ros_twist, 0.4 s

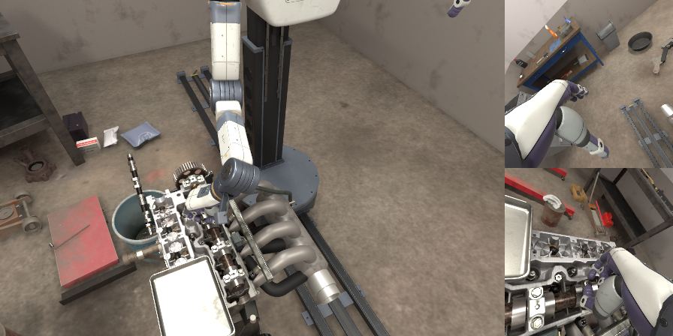R 431 -476 741, 0 0 -100, -61 -79 0, 4, tips 16 33 107, 19 60 108, 7 45 63, -11 43 56, -22 42 51. L 626 -13 1257, 0 0 -100, -100 0 0, 96, tips 15 12 123, 21 -106 124, 4 -106 125, -13 -107 122, -28 -104 102. Base. Camera 920 -563 1474, -61 29 -74, 44 90 -1

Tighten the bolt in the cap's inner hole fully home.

right_twist: {linear: {x: 0.001, y: -0.007, z: 0.000}, angular: {x: 0.00, y: 0.00, z: 1.98}}
right_gripper: {position: 0.004}
right_thumb: {thumb_x: 0.000, thumb_y: 0.000, thumb_z: 0.000}
right_index: {index_x: -0.003, index_y: 0.002, index_z: 0.000}
right_middle: {middle_x: -0.002, middle_y: -0.004, middle_z: 0.024}
right_ring: {ring_x: 0.002, ring_y: -0.008, ring_z: 0.019}
right_little: {little_x: 0.001, little_y: -0.005, little_z: 0.010}
left_twist: {linear: {x: 0.000, y: 0.000, z: 0.000}, angular: {x: 0.00, y: 0.00, z: 0.00}}
left_gripper: {position: 0.096}
left_thumb: {thumb_x: 0.000, thumb_y: 0.000, thumb_z: 0.000}
left_index: {index_x: 0.000, index_y: 0.000, index_z: 0.000}
left_middle: {middle_x: 0.000, middle_y: 0.000, middle_z: 0.000}
left_ring: {ring_x: 0.000, ring_y: 0.000, ring_z: 0.000}
left_little: {little_x: 0.000, little_y: 0.000, little_z: 0.000}
cmd_vel: {linear: {x: 0.000, y: 0.000}, angular: {z: 0.000}}
